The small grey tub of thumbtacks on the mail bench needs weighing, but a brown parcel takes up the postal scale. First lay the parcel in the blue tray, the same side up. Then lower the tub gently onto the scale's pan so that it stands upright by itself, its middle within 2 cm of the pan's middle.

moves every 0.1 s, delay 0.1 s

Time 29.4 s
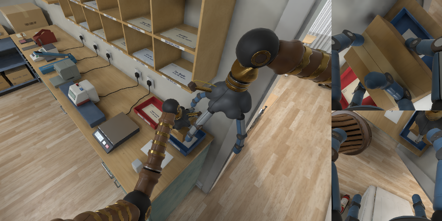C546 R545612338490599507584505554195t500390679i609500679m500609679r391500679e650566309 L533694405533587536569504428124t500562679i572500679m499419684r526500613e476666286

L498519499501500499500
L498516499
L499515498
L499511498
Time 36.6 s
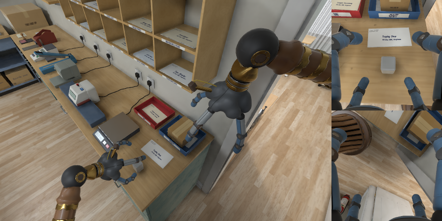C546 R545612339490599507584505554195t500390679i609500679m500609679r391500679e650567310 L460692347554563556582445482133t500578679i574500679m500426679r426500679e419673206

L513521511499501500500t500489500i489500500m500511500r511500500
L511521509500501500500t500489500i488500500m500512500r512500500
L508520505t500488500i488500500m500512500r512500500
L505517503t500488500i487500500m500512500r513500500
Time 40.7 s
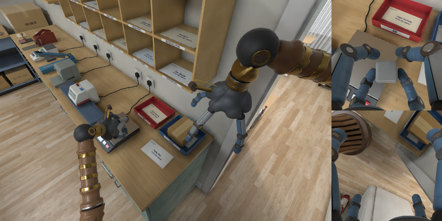C546 R545611338490599507584505554195t500390679i609500679m500609679r391500679e650566309 L437685401526565571582446520057t500538677i532500676m504461678r462504678e442680255

L477498534500489501500
L480501530500490501500e514492529
L485509523501492501500
L491517515501495501500
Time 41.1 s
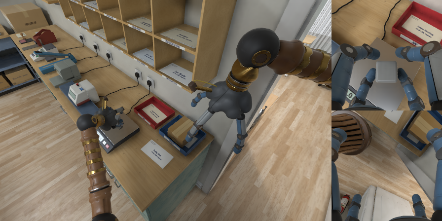C546 R545612338490599507584505554195t500390679i609500679m500609679r391500679e650566309 L427687417514566574578446533057t500538677i532500676m504461678r462504678e449676272

L494519506500497501500
L497518501
L498515499
L499511498
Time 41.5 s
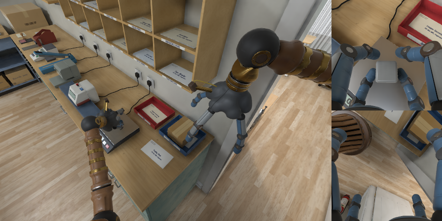C546 R545612338490599507584505554195t500390679i609500679m500609679r391500679e650566309 L425695419512566574577447535057t500538677i532500676m504461678r462504678e449676272

L500505499
hold
hold
hold
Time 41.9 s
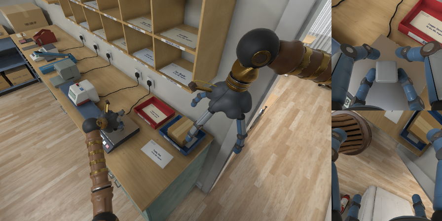C546 R545612338490599507584505554195t500390679i609500679m500609679r391500679e650566309 L425697420512566574577447535057t500538677i532500676m504461678r462504678e448677271

Lt500505502i506500502m496500500r500496500
L499498499t500528506i530500507m496476505r476496505
L499497500t500545505i557500505m496454505r456496505
L500498500t500548501i559500501m498446501r445498501
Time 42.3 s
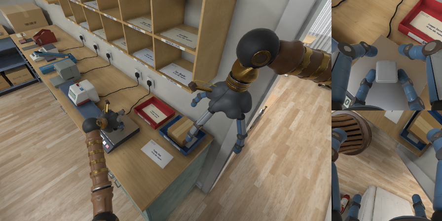C546 R545612338490599507584505554195t500390679i609500679m500609679r391500679e650566309 L425696420512566574577447535082t500553681i547500681m501451681r451501681e448677271

L500497501t500536496i543500496m499458496r457499496
L500496501t500523497
L500496502t500512498r490500497
L500494502m500496499
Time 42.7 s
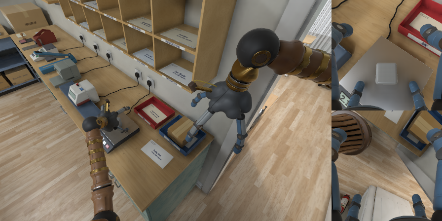C546 R545612338490599507584505554195t500390679i609500679m500609679r391500679e650566309 L426695420512566574577447535177t500599679i598500679m500402679r402500679e449676272

L499487501
L499479499t500499500
L498473492
L497470484
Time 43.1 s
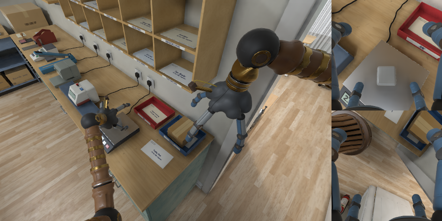C546 R545612338490599507584505554195t500390679i609500679m500609679r391500679e650566309 L426689421512566574577447535181t500601679i600500679m500400679r401500679e450676274

L495471474
L494474466500500500500
L493477464
L494479467
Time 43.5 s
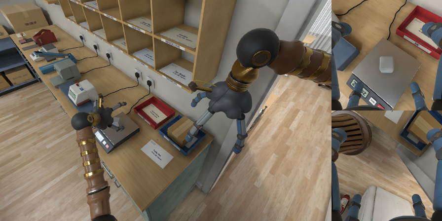C546 R545612338490599507584505554195t500390679i609500679m500609679r391500679e650566309 L424676409511566575577447535181t500600679i600500679m500400679r401500679e448677270

L495482471
L495486476
L497492486
hold
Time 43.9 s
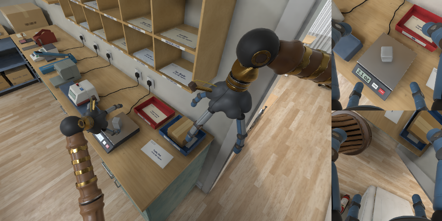C546 R545612338490599507584505554195t500390679i609500679m500609679r391500679e650566309 L422669398511566575577447535181t500600679i600500679m500400679r401500679e444679263

hold
hold
hold
hold
